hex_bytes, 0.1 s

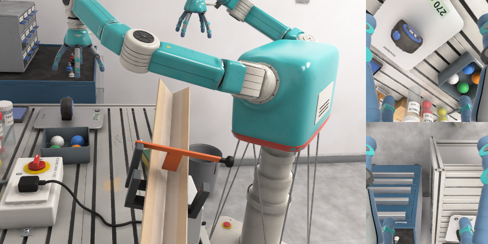R 62 271 1447, 0 100 0, -55 0 -83, 126, tips 0 -73 123, 72 0 123, 0 72 123, -72 0 123. L -306 359 1154, 0 100 0, 98 0 19, 126, tips 0 73 123, 73 0 123, 0 -73 123, -73 0 123. Camera 558, 3 41 91, 100 -8 0

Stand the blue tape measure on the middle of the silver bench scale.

80080080080080080000080080080080080080080080080080080080079F8CC7FE800800800000800800800800800800800800800800800800
